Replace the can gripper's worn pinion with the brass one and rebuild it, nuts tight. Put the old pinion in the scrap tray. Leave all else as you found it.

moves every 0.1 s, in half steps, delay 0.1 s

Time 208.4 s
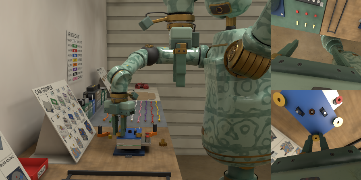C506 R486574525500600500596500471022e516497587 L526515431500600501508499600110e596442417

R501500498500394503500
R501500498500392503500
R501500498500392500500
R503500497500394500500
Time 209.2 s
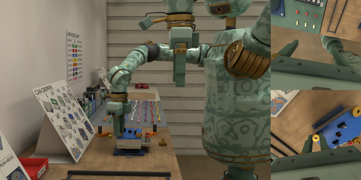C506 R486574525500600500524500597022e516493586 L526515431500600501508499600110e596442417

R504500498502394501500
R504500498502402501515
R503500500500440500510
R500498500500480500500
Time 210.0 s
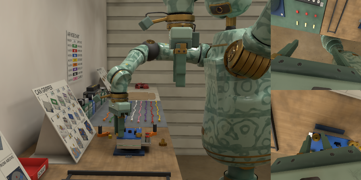C506 R486574525500600500471500596032e516492585 L526515430500600501508499600110e596442417

R500498500500604500500e499512504
R500500500500608500500
R500500500498606499500
R502500501498606499500
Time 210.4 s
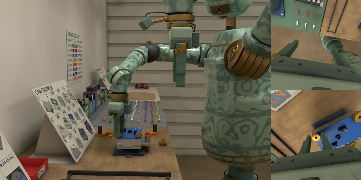C506 R486574525500600500549500587032e516495586 L526515430500600501508499600110e596442417

R502498501500606500500
R502498501500606500500
R500500500500606500500
R500500500499606502500
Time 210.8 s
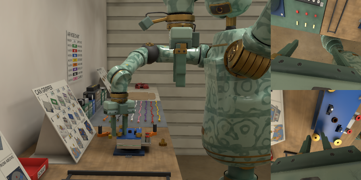C506 R486574525500600500597500525032e516496587 L526515430500600501508499600110e596442417

R501498498499606502500
R503498500498606499500
R502500501498606499500
R500500500500606500500
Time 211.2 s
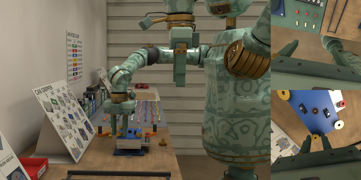C506 R486574525500600500585500447032e516498588 L526515430500600501508499600110e596442417

R501500498500606500500
R501500498500606500500
R500498500500606500500
R500498500498606499500
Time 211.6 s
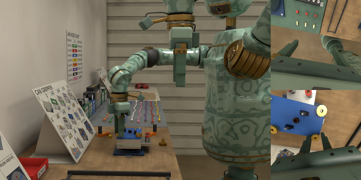C506 R486574525500600500520500402032e516500588 L526515430500600501508499600110e596442417

R501500498498606499500
R500500500500604500500e500520506
R500500500500606500500
R502500501500606500500
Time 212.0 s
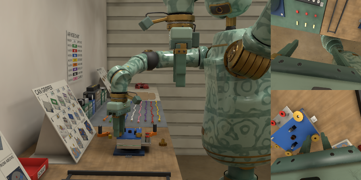C506 R486574525500600500443500418032e516504589 L526516430500600501508499600110e596442417

R502498501500606500500
R502500501498606499500
R500500500498606499500
R500500500500604500500
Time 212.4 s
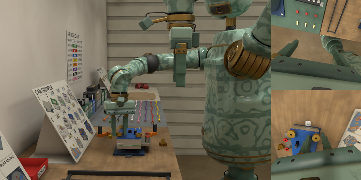C506 R486574525500600499401500485032e516508590 L526515430500600501508499600110e596442417

R500500500500606500500
R502500501500598500500
R502498501500562500500
hold
